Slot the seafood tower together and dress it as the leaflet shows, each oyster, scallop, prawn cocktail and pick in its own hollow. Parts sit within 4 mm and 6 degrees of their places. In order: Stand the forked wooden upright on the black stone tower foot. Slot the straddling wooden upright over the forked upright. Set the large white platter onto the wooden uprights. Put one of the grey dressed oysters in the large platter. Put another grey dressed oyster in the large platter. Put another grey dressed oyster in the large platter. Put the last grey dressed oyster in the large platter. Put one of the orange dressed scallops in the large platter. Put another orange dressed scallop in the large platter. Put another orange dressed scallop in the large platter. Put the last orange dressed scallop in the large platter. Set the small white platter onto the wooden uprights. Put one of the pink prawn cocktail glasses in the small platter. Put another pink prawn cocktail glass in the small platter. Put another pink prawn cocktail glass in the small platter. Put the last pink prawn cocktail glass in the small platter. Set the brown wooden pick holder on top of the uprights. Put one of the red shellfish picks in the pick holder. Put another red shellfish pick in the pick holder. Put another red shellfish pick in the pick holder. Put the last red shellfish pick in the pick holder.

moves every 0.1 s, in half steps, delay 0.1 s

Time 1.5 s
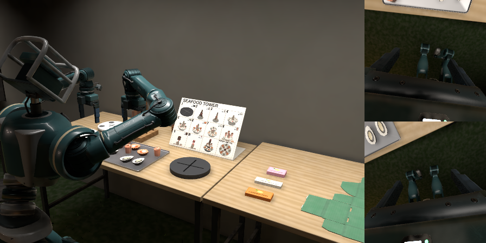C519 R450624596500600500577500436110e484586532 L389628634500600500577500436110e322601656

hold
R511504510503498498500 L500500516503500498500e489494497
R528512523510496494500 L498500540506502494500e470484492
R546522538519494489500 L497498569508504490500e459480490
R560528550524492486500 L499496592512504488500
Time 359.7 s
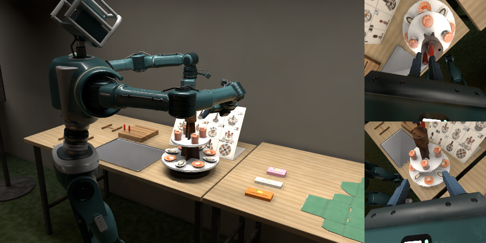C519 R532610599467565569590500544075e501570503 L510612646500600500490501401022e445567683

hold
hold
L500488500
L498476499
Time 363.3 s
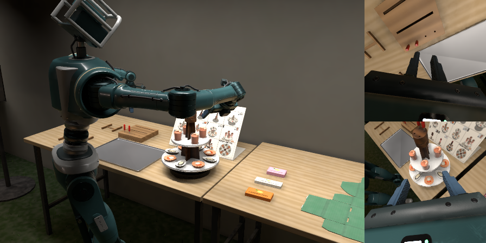C519 R532610599467565569590500544075e501570503 L421654746500600499532499405026e358576714

L481562521
L493552507
L498540499
L498528499
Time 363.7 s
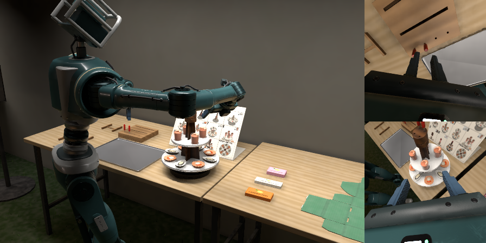C519 R532610599467565569590500543075e501570503 L417667751500600499532499405026e361579714

L498512499e506496502
L498504499
hold
hold
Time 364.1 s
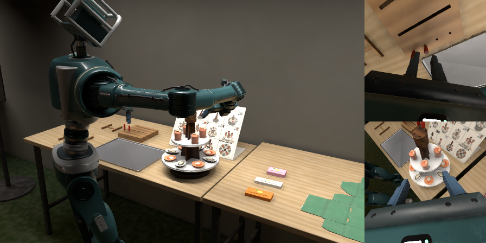C519 R532609599467565569590500544075e501570503 L416671751500600499532499405026e362580715

L500504500
L500510500
L502516501
L503520500
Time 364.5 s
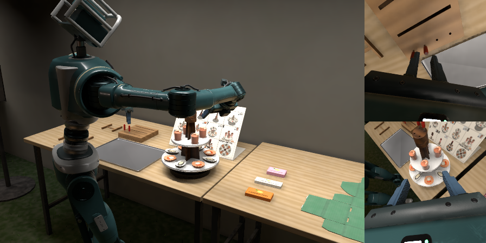C519 R532610599467565569590500544075e501570503 L416672751500600499532499405026e363580715

L501520498
L500520500
L500520500
L501522498
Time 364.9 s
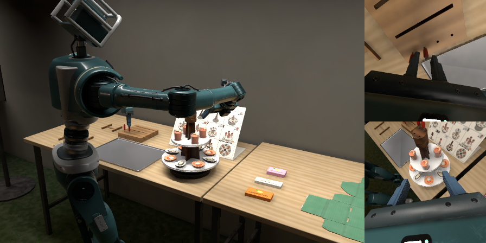C519 R532610599467565569590500544075e501570503 L417677751500600499532499405026e365582715

L500520500
L500516500
L500512500
L500508500
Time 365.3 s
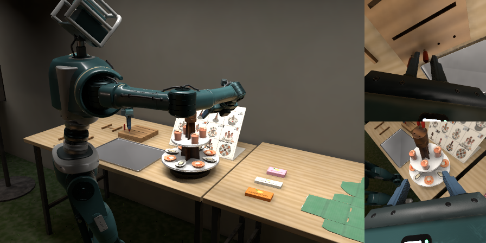C519 R532610599467565569590500544075e501570503 L417681751500600499532499405026e367584715

L498504499
hold
hold
hold
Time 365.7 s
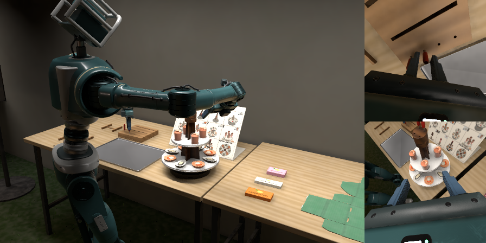C519 R532610599467565569590500544075e501570503 L416682751500600499532499405026e367584715

L502500501500500500497
hold
L500500500500500500497
hold
L500500500500500500497
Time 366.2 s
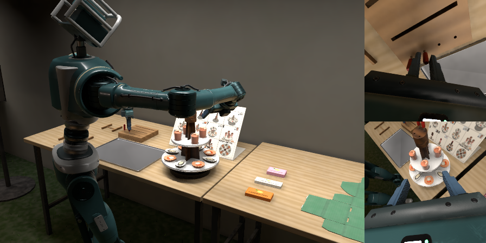C519 R532610599467565569590500544075e501570503 L417682751500600499532499405021e367584715

L500500500
L500500500500500500497
hold
L500500500500500500497
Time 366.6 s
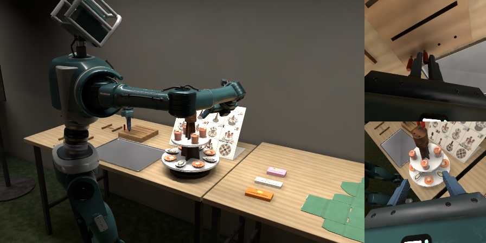C519 R532610599467565569590500544075e501570503 L417682751500600499532499405015e367584715

hold
L500500500500500500497
hold
hold
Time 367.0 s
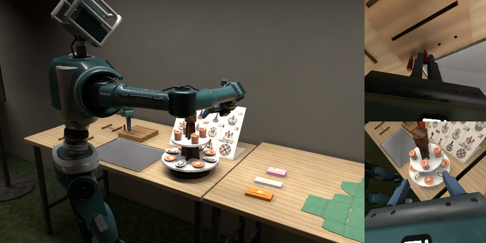C519 R532610599467565569590500544075e501570503 L416682751500600499532500405011e367584715

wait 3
L500494500
L499486502
L500478503
L499472504
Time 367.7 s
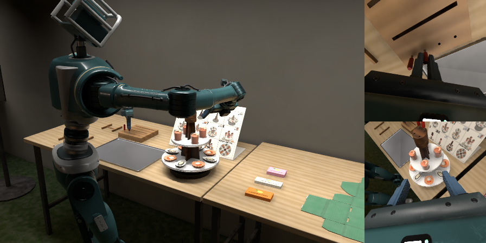C519 R532610599467565569590500544075e501570503 L416681751500600499532500405011e366584715

L499464502
L500454500
L502448497
L506444492
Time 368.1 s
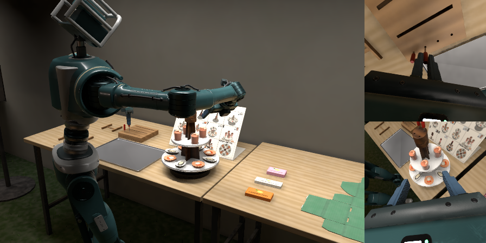C519 R532610599467565569590500544075e501570503 L416673751500600499532499405011e363581715

L512440479500498500500
L522432466
L528426456500496500500
L535424451
